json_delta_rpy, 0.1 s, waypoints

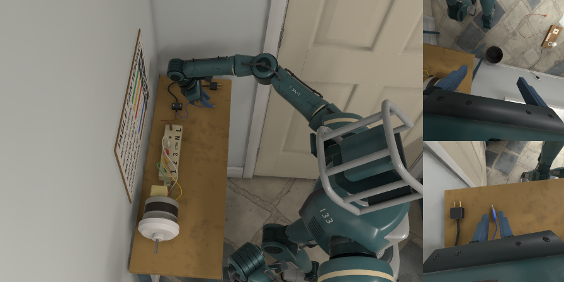R 464 -489 39, -49 -7 -87, -15 99 0, 22. L 336 247 260, 0 0 -100, 0 100 0, 110. Base. Camera 406 554 1405, 2 -54 -84, -100 -6 2

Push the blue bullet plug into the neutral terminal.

{"right": {"position": {"x": -3.8, "y": -1.5, "z": -18.0}, "rotation": {"roll": 0.1, "pitch": 0.2, "yaw": -0.5}}, "left": {"position": {"x": -0.1, "y": 0.2, "z": 0.0}}, "base": {"forward": 0.0, "left": 0.5, "turn_left": 0.0}}
